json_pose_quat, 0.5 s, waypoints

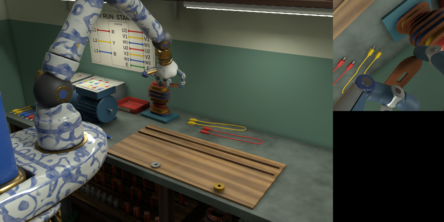R 605 -22 194, 41 18 -90, 82 35 44, 67, tips 0 28 102, 43 21 147, -43 20 147. Base. Camera -529 -857 693, 73 55 -39, 59 -81 -3
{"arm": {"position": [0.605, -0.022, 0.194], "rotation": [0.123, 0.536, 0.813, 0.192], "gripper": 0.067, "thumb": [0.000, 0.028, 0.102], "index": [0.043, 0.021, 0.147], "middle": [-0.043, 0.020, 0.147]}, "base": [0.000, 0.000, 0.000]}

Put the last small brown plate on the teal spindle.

{"arm": {"position": [0.668, 0.102, 0.224], "rotation": [0.175, 0.711, 0.661, 0.163], "gripper": 0.052, "index": [0.029, 0.017, 0.146], "middle": [-0.028, 0.018, 0.145]}}
